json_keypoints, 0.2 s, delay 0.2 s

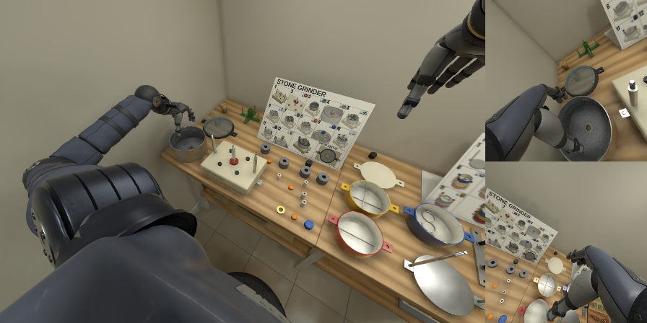R 549 3 482, 0 0 -100, 100 0 0, 96, tips 15 -12 123, 21 106 124, 4 106 125, -13 107 122, -28 104 102. L 410 621 163, 0 0 -100, -94 -34 0, 89, tips 15 5 125, 24 -99 125, 6 -99 125, -10 -40 66, -21 -39 60. Base. Head 40 52. Camera 108 49 675, 48 40 -78, 64 -77 0
{"right": {"points": [549.4, 2.8, 602.2, 491.4, 2.7, 482.1, 607.4, 2.7, 482.2], "thumb": [14.9, -11.9, 123.1], "index": [21.1, 105.6, 124.2], "middle": [3.9, 106.2, 125.3], "ring": [-12.6, 106.7, 121.6], "little": [-28.2, 104.3, 102.2]}, "left": {"points": [409.9, 620.8, 282.8, 358.9, 602.3, 162.7, 461.3, 639.7, 162.9], "thumb": [15.3, 5.5, 124.7], "index": [23.7, -98.5, 125.2], "middle": [6.4, -98.6, 125.3], "ring": [-10.0, -39.8, 65.7], "little": [-21.2, -39.2, 59.6]}, "base": [0.0, 0.0, 0.000], "head": [0.698, 0.900]}

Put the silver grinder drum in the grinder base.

{"right": {"points": [549.7, 2.6, 602.1, 491.7, 2.5, 482.1, 607.7, 2.6, 482.1]}, "left": {"points": [410.1, 620.4, 282.9, 355.8, 600.8, 162.8, 464.8, 640.6, 163.0], "thumb": [13.8, 26.6, 115.1], "index": [22.3, -119.8, 114.9], "middle": [4.9, -116.9, 117.2], "ring": [-12.0, -57.8, 99.0], "little": [-21.7, -42.7, 79.6]}, "head": [0.697, 0.900]}
